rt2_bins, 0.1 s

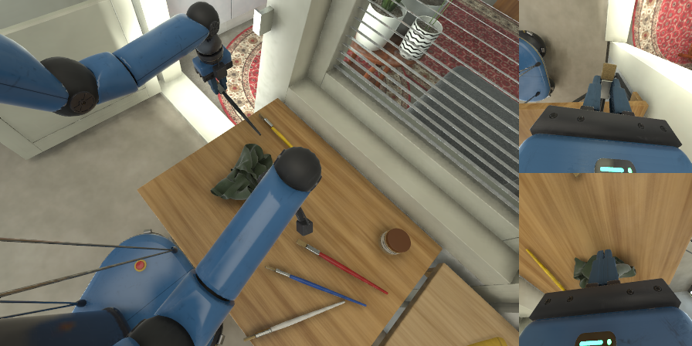R 486 -88 89, 0 14 -99, -100 1 0, 1. L 625 292 59, 14 -1 -99, 99 -7 14, 20. Base. Camera 293 -200 679, 35 27 -90, 76 -65 9

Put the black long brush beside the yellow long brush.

0 128 128 128 128 128 128 243 135 119 129 127 122 129 226 128 128 128
